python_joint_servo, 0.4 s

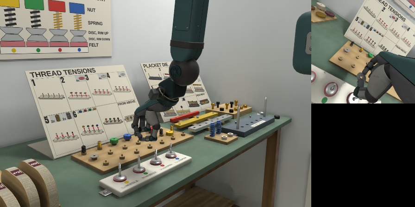R joints -8 59 114 -30 13, 559 92 79, 0 14 -99, 100 -5 -1, 9, tips 18 29 107, 18 63 108, 7 43 68. Torso joints 808. Camera -17 574 341, 72 -66 -20, -68 -74 0
arm.servo_j([-0.138, 1.038, 1.988, -0.532, 0.235])
arm.gripper.move(0.009)
arm.move_thumb(0.018, 0.029, 0.107)
arm.move_index(0.018, 0.063, 0.108)
arm.move_middle(0.007, 0.043, 0.068)
torso.move(0.808)

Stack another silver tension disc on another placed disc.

arm.servo_j([-0.240, 1.071, 2.047, -0.638, 0.242])
arm.gripper.move(0.006)
arm.move_thumb(0.017, 0.030, 0.106)
arm.move_index(0.018, 0.059, 0.107)
arm.move_middle(0.007, 0.043, 0.069)
